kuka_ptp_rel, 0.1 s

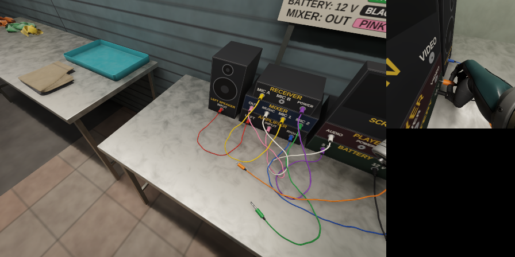R joints 73 87 -101 80 -137 69 -25, 394 -720 99, 40 -32 -86, -64 -77 -1, 2, tips 17 33 107, 19 56 109, 7 45 62, -10 43 56, -22 42 51. Torso joints 708. Base. Camera 130 -11 648, 67 -3 -74, -5 -100 0

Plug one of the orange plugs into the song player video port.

PTP_REL {A1 0.00, A2 -0.33, A3 0.11, A4 -0.59, A5 0.23, A6 0.26, A7 -0.18}
GRIP(0.0)
